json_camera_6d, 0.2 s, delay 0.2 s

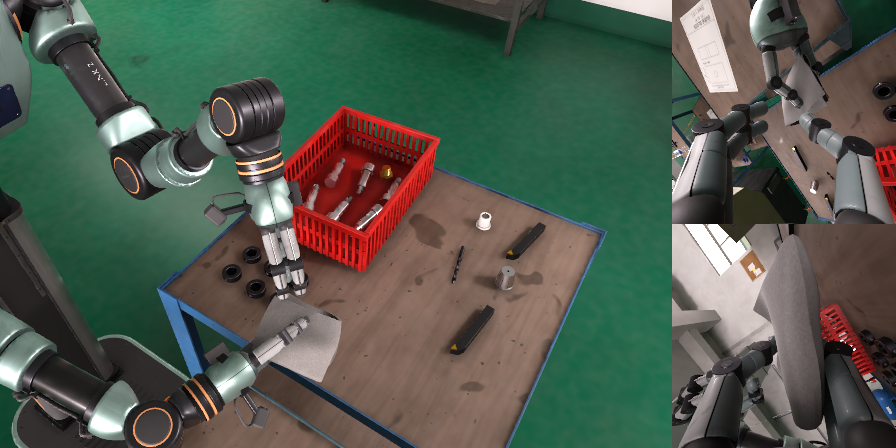R -58 152 813, 74 -49 46, -35 31 89, 2, tips 0 -11 147, 12 9 148, -12 7 147. L -66 77 753, 18 93 33, -23 -29 93, 35, tips 0 26 146, 12 -25 146, -12 -26 147. Camera 1788, 0 -69 -72
{"right": {"position": [-0.058, 0.152, 0.813], "rotation": [0.578, 0.814, -0.053, -0.349, 0.306, 0.886], "gripper": 0.002, "thumb": [0.000, -0.011, 0.147], "index": [0.012, 0.009, 0.148], "middle": [-0.012, 0.007, 0.147]}, "left": {"position": [-0.066, 0.077, 0.753], "rotation": [-0.955, 0.247, -0.163, -0.233, -0.288, 0.929], "gripper": 0.035, "thumb": [0.000, 0.026, 0.146], "index": [0.012, -0.025, 0.146], "middle": [-0.012, -0.026, 0.147]}}

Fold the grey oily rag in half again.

{"right": {"position": [-0.058, 0.152, 0.812], "rotation": [0.578, 0.814, -0.054, -0.348, 0.306, 0.886], "gripper": 0.000, "thumb": [0.000, 0.007, 0.138], "index": [0.012, -0.007, 0.141], "middle": [-0.012, -0.006, 0.141]}, "left": {"position": [-0.076, 0.069, 0.771], "rotation": [-0.841, 0.352, -0.410, -0.485, -0.155, 0.861], "gripper": 0.034, "thumb": [0.000, 0.026, 0.146], "index": [0.012, -0.025, 0.146], "middle": [-0.012, -0.026, 0.147]}}
